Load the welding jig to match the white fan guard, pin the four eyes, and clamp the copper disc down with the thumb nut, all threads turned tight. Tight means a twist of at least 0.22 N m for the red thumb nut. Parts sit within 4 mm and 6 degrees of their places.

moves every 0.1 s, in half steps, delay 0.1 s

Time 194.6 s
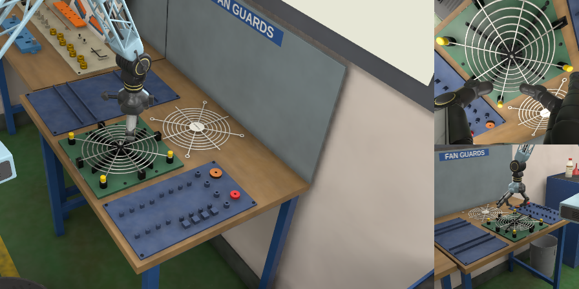C539 R466760579499600504497496600050t500463659i530624657m500535661r470624657e428593531

R648500469500488498500
R648502469500488500500
R648500469498488500500
R648502471499488498500
R641512472499488498500
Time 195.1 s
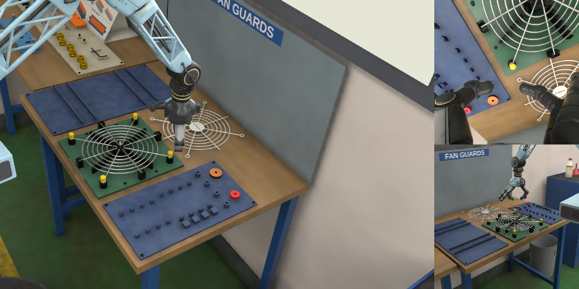C539 R508760571499600502485498599050t500463659i530624657m500535661r470624657e446606522

R631526471499488498500
R604550479500490498500
R574572486500494498500
R541582492
R521578497501498496500
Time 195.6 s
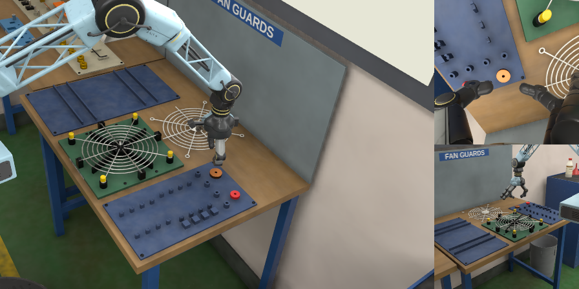C539 R531771566498600501478498598050t500463659i530624657m500535661r470624657e460626519

R506556501
R498532500
R498512501
hold
hold
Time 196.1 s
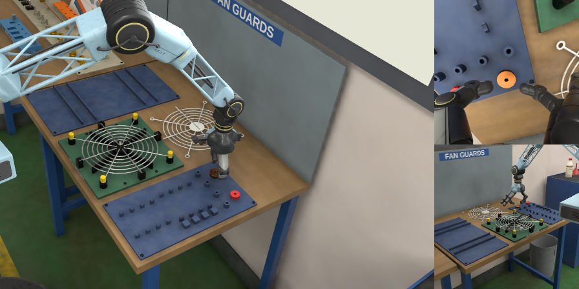C539 R533781566499600502477498597050t500463659i530624657m500535661r470624657e463631520

hold
R500510500
R500522500
R500532500
R500532500
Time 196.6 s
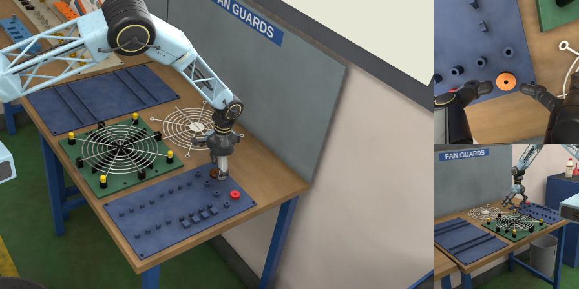C539 R533785566500600502477498597050t500463659i530624657m500535661r470624657e464634521

R498526500
R500520500
R500512500
hold
hold
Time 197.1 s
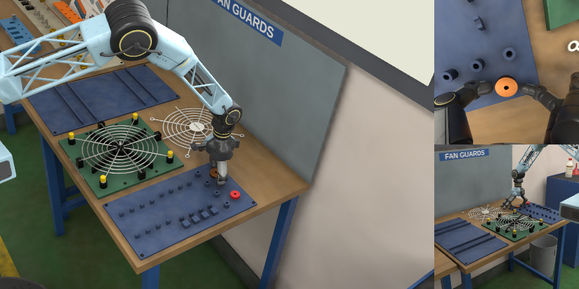C539 R533789566500600502477498597049t500463658i530624657m500535661r470624657e465636522

Rt500503499m500497499
Rt500505499m500495499
hold
Rm500495500
Rm500495501
Rt500503500i500499501m500497499r500499500
Rt500506499i500494505m500493497r500496503
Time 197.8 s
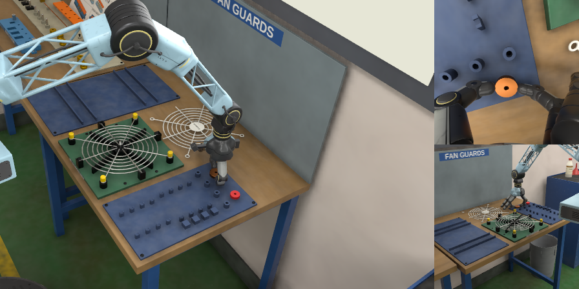C539 R533789566500600502477498597040t500466657i530624657m500530660r470623658e465637522

Rt500510497i500493506m500488495r500493506
R498498501i500492506r500492506
R500488502500500500500i500492506m500487495r500492506
R500464502t500509498i500492506r500492506
R500430500i500492505r500492505
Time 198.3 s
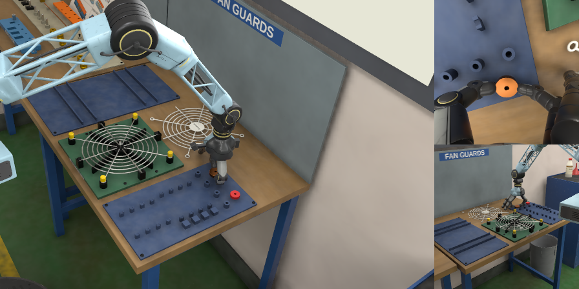C539 R533787566500600501477499597038t500468657i530613666m500530659r470614665e464635521

R483404504i500492505r500492505
R454392509i500492505r500492505
R416412520i500492505r500492505
R380450527i500492505r500492505
R356486532i500492504r500492504
